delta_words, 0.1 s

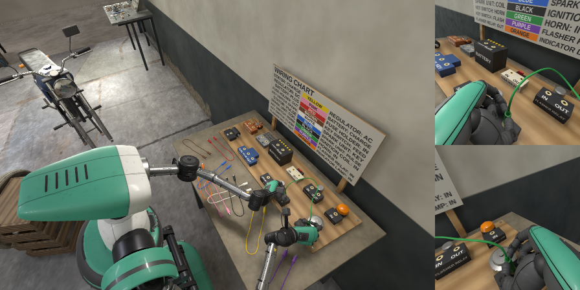R 308 929 418, 37 62 69, 91 -9 -40, 1, tips 18 35 106, 19 56 108, 6 45 63, -10 43 56, -22 42 51. L 238 926 552, 69 72 -2, -6 3 -100, 1, tips 18 -34 107, 18 -57 109, 7 -45 63, -10 -43 56, -22 -41 51. Base. Camera 984, -6 72 69, 100 8 0

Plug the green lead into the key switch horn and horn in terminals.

R left 1 down 4 near 3 tipnear 4 tipleft 2 close 1t502517492i504482486m500500500r500499500l500500500 L down 2 tipaway 0 close 1t502481488i504518488m500501501r500500499l501500501 B500500500
